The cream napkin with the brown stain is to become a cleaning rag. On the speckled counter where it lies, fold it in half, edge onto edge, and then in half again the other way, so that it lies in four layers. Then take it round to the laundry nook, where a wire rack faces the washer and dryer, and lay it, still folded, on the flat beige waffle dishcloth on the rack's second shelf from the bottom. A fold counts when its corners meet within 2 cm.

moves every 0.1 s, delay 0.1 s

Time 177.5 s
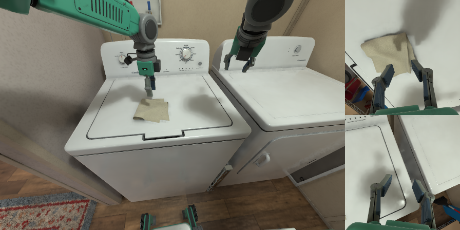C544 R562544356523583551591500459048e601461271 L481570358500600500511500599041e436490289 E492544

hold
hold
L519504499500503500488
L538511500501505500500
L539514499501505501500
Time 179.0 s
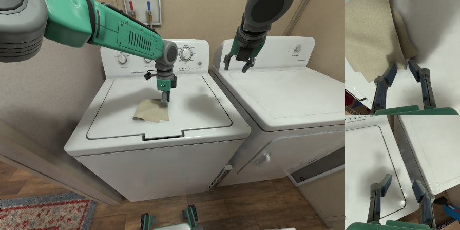C544 R562544355523583551591500459048e600461271 L496587358500600500518500598029e448502294 E492544

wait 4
L499498499500500500485
hold
L499499498
hold
hold
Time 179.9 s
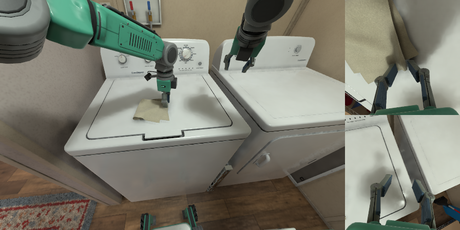C544 R562544356523583551591500459048e600461271 L497587358500600500518500598017e448502294 E492544

hold
L499499499500500500493
L499499499500500500493
L500499498500500500495
hold
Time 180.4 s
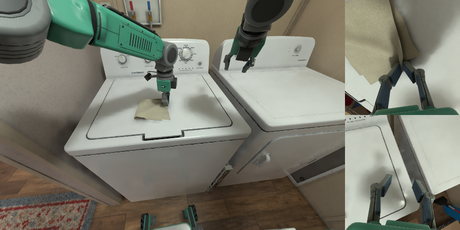C544 R562544356523583551591500459048e600461271 L496587358500600500518500598003e448502294 E492544

hold
hold
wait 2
L496491498500503497500
L494485497499506495500
L492481497498506494500
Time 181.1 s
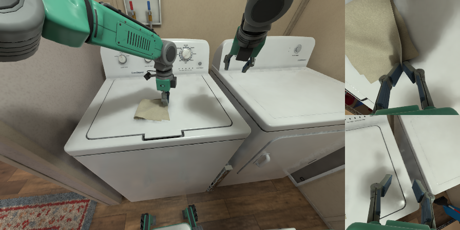C544 R562544356523583551591500459048e600461271 L496585358502600500521500598003e447501294 E492544

L493482496498506494500
L494482496499507494500
L494484496499506494500
L496489498499504496500
hold
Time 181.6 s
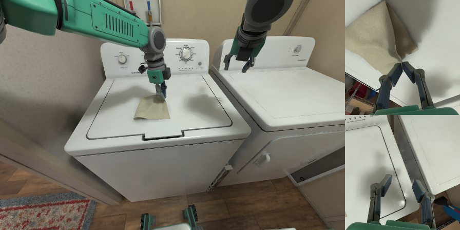C544 R562544356523583551591500459048e600461271 L493577357513599497532499595003e437497293 E492544

hold
hold
L499498498
hold
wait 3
Le510499499
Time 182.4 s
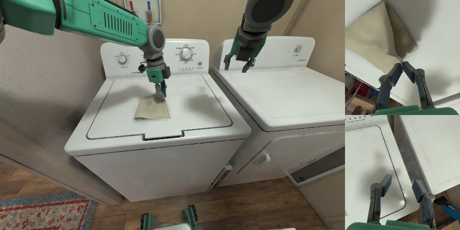C544 R562544356523583551591500459048e601461271 L493577357513599496533500594003e437497293 E492544

Le518493495
L500498498500500500500e522492493
L499498498e523493493
Le523495493
Le520497495
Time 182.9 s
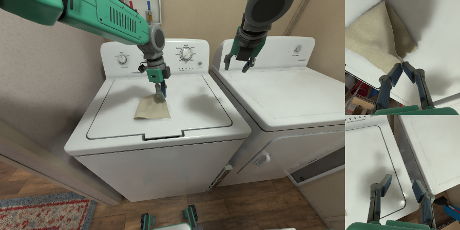C544 R562544356523583551591500459048e600461271 L493576356513599496533500594003e445493290 E492544

hold
hold
hold
hold
L499498499
R499498498500500500495 L498496499500502500500
